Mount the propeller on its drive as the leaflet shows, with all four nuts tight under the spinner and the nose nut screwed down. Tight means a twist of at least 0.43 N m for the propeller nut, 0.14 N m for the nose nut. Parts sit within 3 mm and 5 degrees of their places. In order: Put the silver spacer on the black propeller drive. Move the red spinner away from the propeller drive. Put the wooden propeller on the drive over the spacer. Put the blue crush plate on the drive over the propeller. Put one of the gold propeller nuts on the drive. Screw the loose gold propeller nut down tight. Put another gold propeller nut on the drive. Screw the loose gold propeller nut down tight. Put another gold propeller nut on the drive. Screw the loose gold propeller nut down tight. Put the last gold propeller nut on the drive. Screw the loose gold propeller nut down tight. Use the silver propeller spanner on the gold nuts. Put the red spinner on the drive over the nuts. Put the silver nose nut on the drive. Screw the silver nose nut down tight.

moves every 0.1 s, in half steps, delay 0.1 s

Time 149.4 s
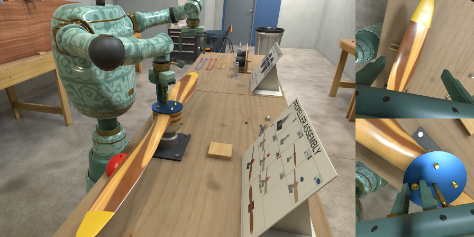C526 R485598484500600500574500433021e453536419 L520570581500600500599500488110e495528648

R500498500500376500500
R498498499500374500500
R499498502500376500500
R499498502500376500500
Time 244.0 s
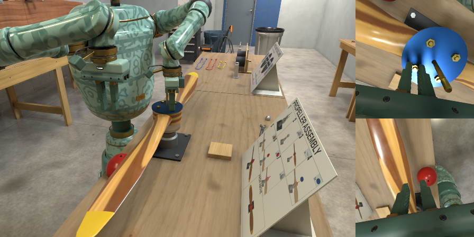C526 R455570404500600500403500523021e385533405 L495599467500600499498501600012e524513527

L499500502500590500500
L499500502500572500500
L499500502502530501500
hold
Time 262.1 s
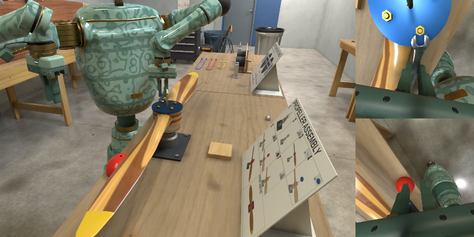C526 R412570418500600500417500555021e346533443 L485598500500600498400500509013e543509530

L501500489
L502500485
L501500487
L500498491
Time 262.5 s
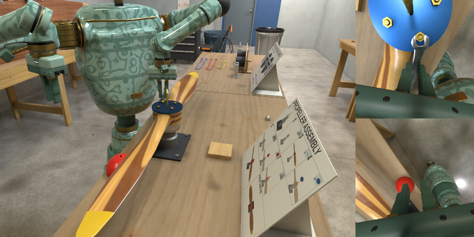C526 R412570418500600500417500555021e346533443 L486599498500600499400500509013e542510529

L503496495500502500500
L508496498499516502500
L513498498500528500500
L517500498500536500500
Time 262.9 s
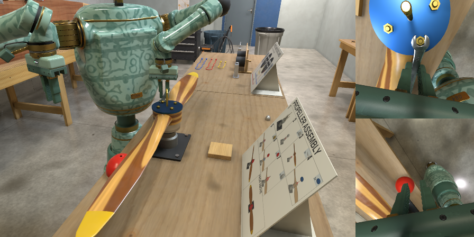C526 R412570418500600500417500555021e346533443 L487599497499600499402500518013e543510530

L518500496500538500500
L519500495498540499500
L517500494498536499500
L512500495499524497500
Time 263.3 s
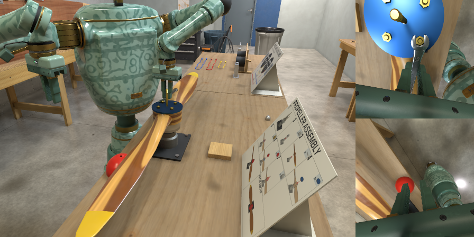C526 R411570418500600500417500555021e346533443 L490599496499600499408499540013e544509531

hold
L500500500499494497500
L495500502498484499500
L495500504500484500500
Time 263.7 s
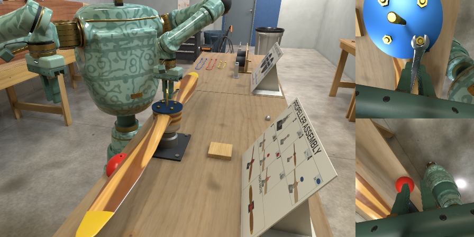C526 R411570418500600500417500555021e346533443 L490599496500600499409500542013e544509531

L499498506
L500498512
L503498515
L504498518
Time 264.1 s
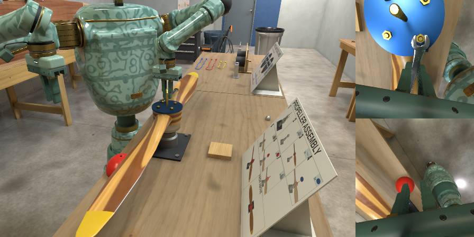C526 R412570418500600500417500555021e346533443 L490599498499600499407500538013e545509532

L502496517
L501496510
hold
hold
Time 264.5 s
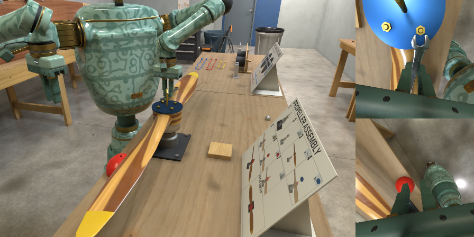C526 R412570418500600500417500555021e346533443 L490598500499600499407500537013e545508533

hold
L501494503
L502486504501504498500
L516480500501518498500
L535482495503534499500
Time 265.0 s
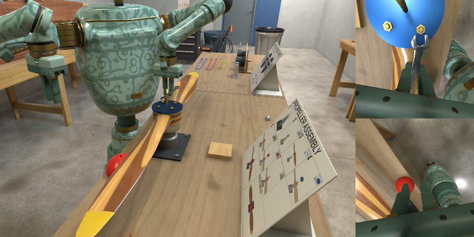C526 R412570418500600500417500555021e346533443 L491596500500600499408500540013e545508534

L559488485502554501500
L574494475500570500500
L576498463500578500500
L569502454501576498500
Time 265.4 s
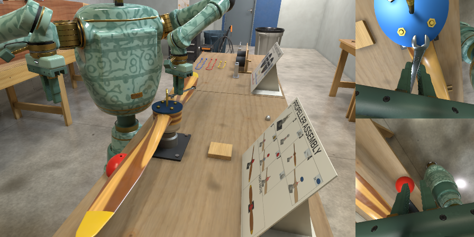C526 R412570418500600500417500555021e346533443 L506594495499600500438500578013e550506542

L553510459501560498500
L535516467498540499500e497506489
L516516484498520499500e499506493
L505512496498508499500e500506496
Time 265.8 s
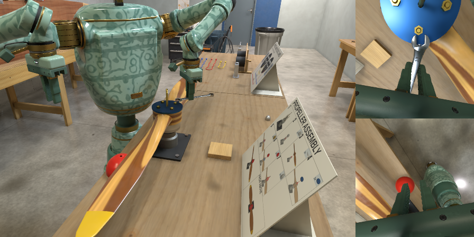C526 R412570418500600500417500555021e346533443 L514597488500600500465500594013e550508540

L499508502e499502497
Le498500496
hold
hold
